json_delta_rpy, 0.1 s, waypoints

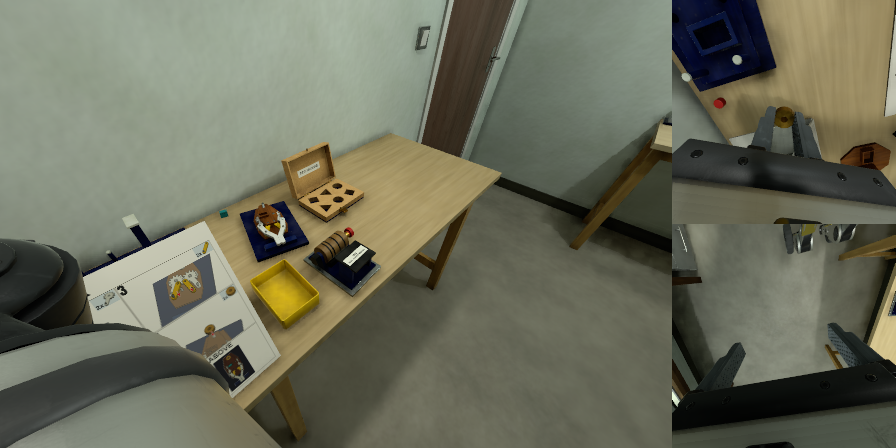R 303 -296 466, 0 0 -100, 0 100 0, 110. L -16 687 90, 0 0 -100, -66 -75 0, 23. Base. Head 34 42. Camera 109 48 541, 62 42 -66, 57 -82 0

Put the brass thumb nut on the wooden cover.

{"right": {"position": {"x": 0.0, "y": -0.1, "z": 0.0}}, "left": {"position": {"x": -0.4, "y": -0.3, "z": 29.9}, "rotation": {"roll": -0.4, "pitch": -0.2, "yaw": 0.5}, "grip": 0.12}, "head": {"pan": 0.0, "tilt": -0.2}}
